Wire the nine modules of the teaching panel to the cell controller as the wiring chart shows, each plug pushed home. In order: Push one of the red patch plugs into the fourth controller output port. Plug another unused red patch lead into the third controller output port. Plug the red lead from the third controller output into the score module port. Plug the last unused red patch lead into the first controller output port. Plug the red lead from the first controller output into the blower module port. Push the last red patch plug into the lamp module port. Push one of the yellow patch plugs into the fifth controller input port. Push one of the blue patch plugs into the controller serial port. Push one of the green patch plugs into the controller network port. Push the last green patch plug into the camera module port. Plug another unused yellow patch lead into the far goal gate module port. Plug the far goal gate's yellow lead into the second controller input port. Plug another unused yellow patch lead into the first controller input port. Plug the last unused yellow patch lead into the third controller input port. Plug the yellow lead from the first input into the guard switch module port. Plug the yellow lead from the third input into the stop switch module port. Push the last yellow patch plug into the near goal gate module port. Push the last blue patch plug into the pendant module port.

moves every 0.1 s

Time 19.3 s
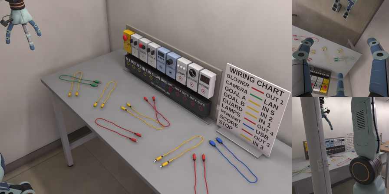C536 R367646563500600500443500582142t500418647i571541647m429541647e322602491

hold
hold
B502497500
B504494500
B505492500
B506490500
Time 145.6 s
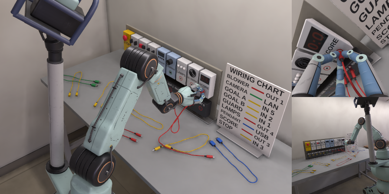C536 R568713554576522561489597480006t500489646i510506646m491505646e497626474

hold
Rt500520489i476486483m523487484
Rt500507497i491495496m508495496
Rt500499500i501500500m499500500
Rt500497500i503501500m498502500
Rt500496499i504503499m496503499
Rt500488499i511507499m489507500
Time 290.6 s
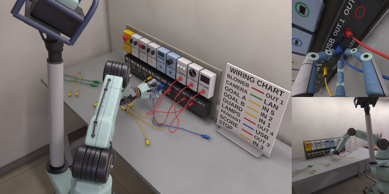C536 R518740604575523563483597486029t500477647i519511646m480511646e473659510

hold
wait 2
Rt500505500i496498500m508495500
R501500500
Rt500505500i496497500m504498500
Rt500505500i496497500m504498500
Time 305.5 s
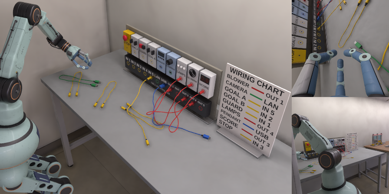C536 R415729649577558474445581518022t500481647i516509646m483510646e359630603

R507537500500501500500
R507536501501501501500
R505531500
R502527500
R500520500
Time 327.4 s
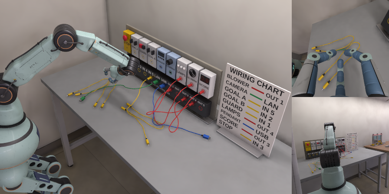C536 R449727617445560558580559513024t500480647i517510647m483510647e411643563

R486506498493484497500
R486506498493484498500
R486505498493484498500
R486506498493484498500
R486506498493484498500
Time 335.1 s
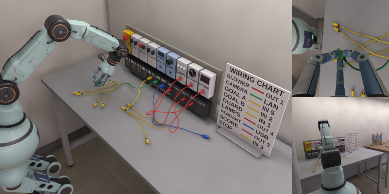C536 R435731608445584501582554519014t500486647i514507647m486507647e402637574

R516491500505516496500i487498495
R515490500505516497500
R516489500505517496500m515498494
R515490499505517496500i486498494
R515490499505517497500
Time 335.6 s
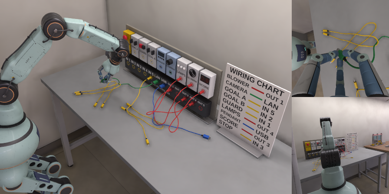C536 R443726608455586525588547496014t500486647i514507647m486507647e400631567

R516490498505517498500m516498494
R516491498505516498500i485498494m516498493
R516492499505516498500i485498493
R517493498505517499500i484498493
R517495496504517500500m517499492
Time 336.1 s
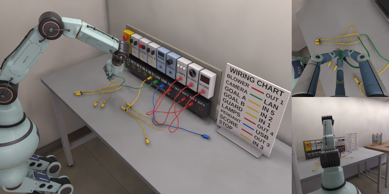C536 R453721608468584545584547473014t500486647i514507647m486507647e399628561

R518496494504518500500
R518497494504518500500
R517498494504517501500i483498492m517499492
R517498494504517501500
R517497495504517501500i482498492m518499492
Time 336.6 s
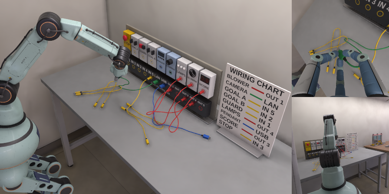C536 R463720605484579559570551450014t500486647i514507647m486507647e399627557

R517496494504517501500
R517497494504517501500m518499491
R518498493504517501500i481498491
R518498493504517501500m519499491
R518497493505517502500
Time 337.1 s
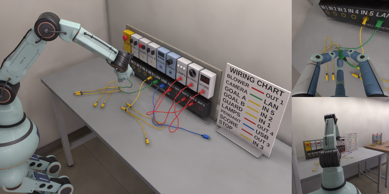C536 R473718602502574567550557435014t500486647i514507647m487507647e398626553

R518497493505517502500
R518497494504517502500i480498491
R518497494504517502500m520498491
R519497494505517502500i480498490
R520497494506517502500m520498490
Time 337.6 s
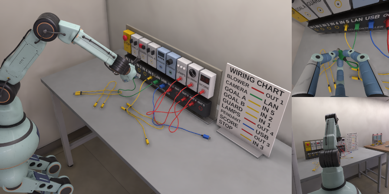C536 R484716598521568570525565429014t500486647i514507647m486507647e399625551

R520498494505517502500i479497490
R520498493505516502500m521498490
R519497493506516502500
R519497492506517503500i479497490
R519497493506517503500i478497489m522498490
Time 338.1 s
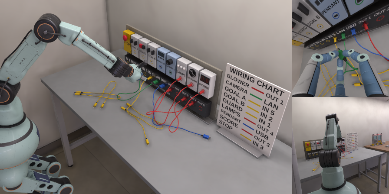C536 R496715594539563567499574432014t500486647i514507647m486507647e399626550

R520497494506516502500m522498489
R520498494506516502500
R521498494507516503500
R521497494507516503500m523498489
R520496494507516502500i477497488
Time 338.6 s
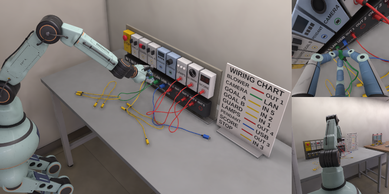C536 R508713591555557561476581446014t500486647i513507647m487507647e401628551

R521496494508516502500
R523496495508515503500m523498488
R525497498507514503500m524498488
R525498504506511501500i476496488
R523498509504508501500
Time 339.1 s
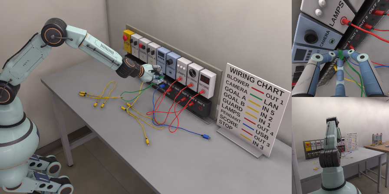C536 R521712590567552553461585465014t500486647i513507647m487507647e405631552

R519499510i476496487
R512499508501502500500
R505499504m525497488
R501500501i475496487m525497487
hold
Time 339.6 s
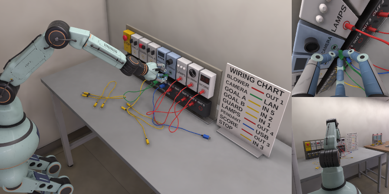C536 R525711593568552552459585468014t500486647i513507647m487507647e408635554

hold
Rm526497487
Ri475496486
Ri474496486m526497486
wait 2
Rt500503499i489497495m512497495
Rt500506497i490495495m511495495
Rt500509496i487493493m513493493
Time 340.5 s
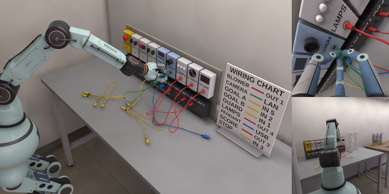C536 R525711593568552552460585467011t500490645i514506647m486505647e408635554

hold
hold
Rt500502499
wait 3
Rm514497494
hold
R502499502499498500500
R504498503498496502500
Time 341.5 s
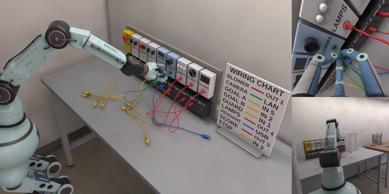C536 R526711593567552552460585466008t500493644i514504647m486504647e408635554

R506498504498496503500i486497494
R506498505498496503500
R504498503499497502500
Rm514498494
hold
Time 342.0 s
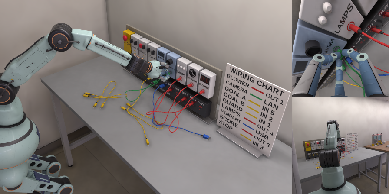C536 R528710595562556554458583462008t500493644i514504647m486504647e410638553

hold
hold
R501501502
R501501503
R501501503
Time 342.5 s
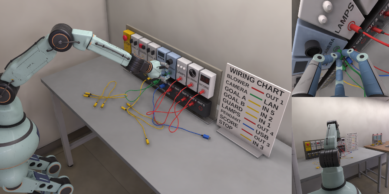C536 R528711596562556554458583462008t500493644i514504647m486504647e411638554

R501501502
R502501503
R503500503
R502500503
hold
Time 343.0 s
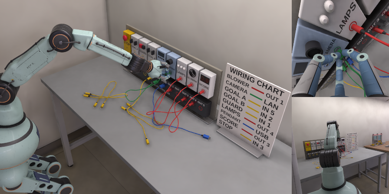C536 R529710597562556554458583462008t500493644i514505647m486504647e411639554

hold
hold
hold
R501501501i485496493m515497493
R502501502i485495492m516497492
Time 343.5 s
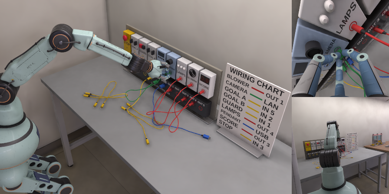C536 R529711597562556554458583462008t500493644i514505647m486504647e411639554

Rt500502499i484495492
hold
R502501502t500503498m517496492
Ri483495491m517496491
R502501502t500503498
Ri482494491m518496491
R502501502
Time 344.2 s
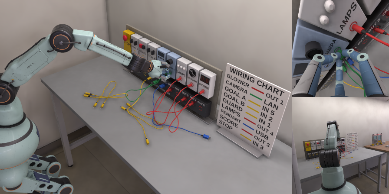C536 R529711597562556554458583462007t500494643i514505646m486504646e411640554

hold
hold
R502502502
R502502503
hold
R503501503
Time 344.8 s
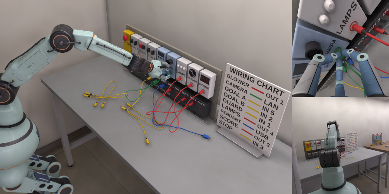C536 R529711597562556554458583462007t500494643i514505646m487504646e412640554

R503501503
Rm519496491
Rt500502499
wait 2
R501501502
R501501501i486496493m514496493
R501501501t500501500i495498498m505499498
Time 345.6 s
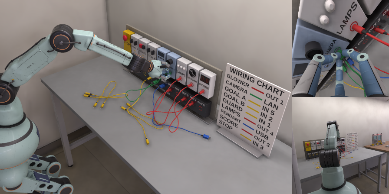C536 R529711597562556554458583462007t500494643i514505646m486504646e411640554

R500501500t500499500i501501500m499501500
R498503499503500496500t500497500i503502500m497502500
R496504498507500493500t500499500i499500500m500500499
R495505496509500491500t500498500i501501500m499501500
R495504495508501491500t500491501i505504500m495504500
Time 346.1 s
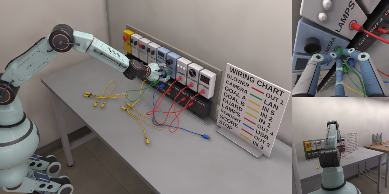C536 R528712596568544559468590471013t500490644i517506647m484505646e411639553

R495504496508501491500t500487502i506506500m495505501
R495504496508501491500t500486502i504505500m496505500
R495504496508501491500t500493502i501503500
R496504496508501491500i499501500m500502500
R498502497
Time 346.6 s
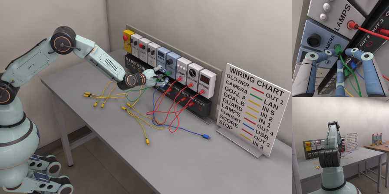C536 R525713594574524562482597484030t500477646i521512647m480511646e413641552

R499500499502500498500
hold
hold
hold
Rt500510500i491495500m504498500
R501499500t500504500i495498500
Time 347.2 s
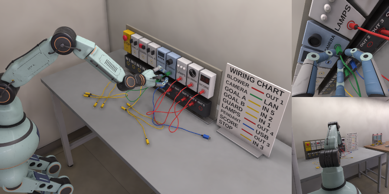C536 R525713594575522563483597485024t500481647i517510647m482510647e413641552

Rt500505500i495497500m505498500
R500500500t500505500i495497500m505497500
Rt500504500m505497500
Rt500505500i495497500m505497500
Rt500505500i495497499m505497500
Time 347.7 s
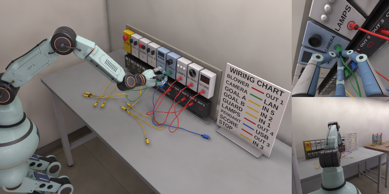C536 R525713594575522563483597485009t500488646i511506647m488507647e413641552

Ri495497499m505497499
Rt500505500i495497500m505497500
Rt500503500i499500500m505497500
Rt500509495i488493493m512493493
Rt500520488i476486482m524486482
Rt500521487i474485480m526485480
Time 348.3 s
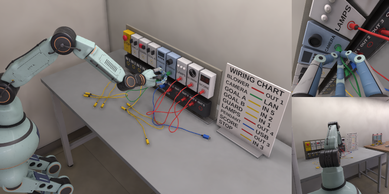C536 R525713594575522563483597485001t500492646i508503647m493505647e413641552

Rt500519489i475486482m523486482
R502500502
R504500503t500519489m524486482
R505500505t500520488i474486481m525485481
R507501507t500522486i472485477m528483477
R508501508t500524484i469483474m530482474
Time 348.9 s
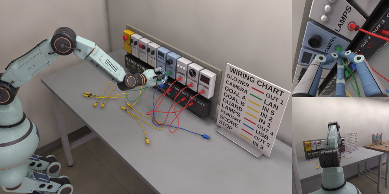C536 R526712595575522563483597485000t500493646i507503647m493505647e414642552

R509501508t500525483i469483473m531481473
R508501508
R509501509m531481473
hold
hold
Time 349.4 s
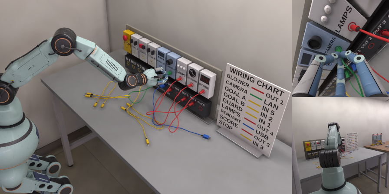C536 R527712595575523563483597485000t500493646i507503646m493505647e414643553

hold
hold
hold
hold
R503502505
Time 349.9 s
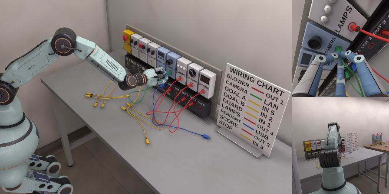C536 R527712595575523563483597485000t500493646i507503646m493505647e414643553

R497502501
R497502500
R498501501
hold
hold
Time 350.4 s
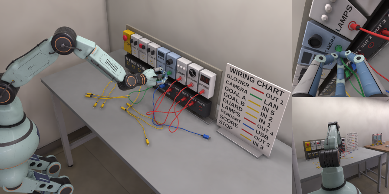C536 R526712595575522563483598486000t500493646i507503646m493505647e413642553

hold
R500501500t500521486i472485477m527484477
R501501501t500507493i487494489m513492489
Rt500491499i506505498m494502498
Rt500485500i513509500m488507500
Rt500484502i514510501m486508501
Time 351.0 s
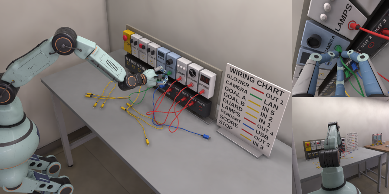C536 R526713595575522563483597485016t500483645i514507645m486508645e414642553

Rt500489502i511507502m489507502
Rt500497501i504503501m496503501
hold
Ri499500500m501499500
R498497498m501499500
R495491496
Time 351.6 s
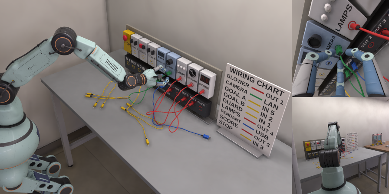C536 R526712595575522563483597485031t500477647i520512646m480512647e413642552

R490485495499499500500t500501500i499499500
R484481494497496499500
R478485496496492499500t500503499i498499499m503498499
R474493500494488498500t500501500i499499500m501500500
R472500503492486497500t500502499i498499499m502499499
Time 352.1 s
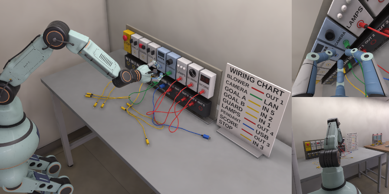C536 R516705593568525569487597478027t500479646i519511646m482511646e407633550

R471504504492484497500t500505498i494497498m506497497
R471504504492484498500t500501500i499500500m501499500
R472504504492484498500t500503499i497498499m504497499
R472504505493483498500t500498501i502501501m498501501
R472505505493483498500t500503499i497498499m503498499
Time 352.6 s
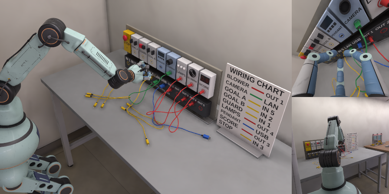C536 R500707596547533582501592462020t500481645i516509645m485508645e404630548

R473505504494483498500t500499501i501501501m499501501
R473505504494483498500t500502499i497498499m504498499
R474506504494483498500t500499501i501501501m499501501
R474505504494483498500t500503499i497498499m503498499
R475505504494483498500t500499501i501501501m499501501
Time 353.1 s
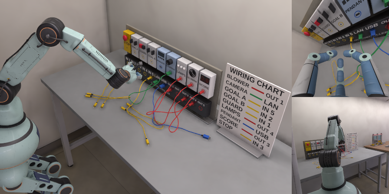C536 R484710598523541588518587454018t500482646i515509645m486508645e403629547

R475506504495483498500t500503499i497498499m504498499
R475507505495483499500t500499501i501500501m499500501
R476509506495483500500t500503499i496498498m504498498
R476512507495483501500t500499501i501500501m499500501
R476513507495482501500i501501501m497502501
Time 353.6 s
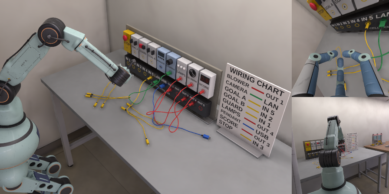C536 R469715601496550587534582454013t500484646i513508645m488507645e404630548

R477513507495483501500
R478513506496483501500
R479513506496483501500
R479514506495483501500
R479514508495483502500m501500500
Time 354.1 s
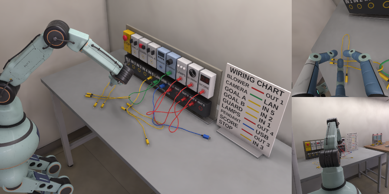C536 R456723604468557576547579461019t500483646i515509646m485509646e407634552

R480513508496483502500
R480513507496483501500
R479512507496483501500
R479512508496483502500
R480512508496484502500
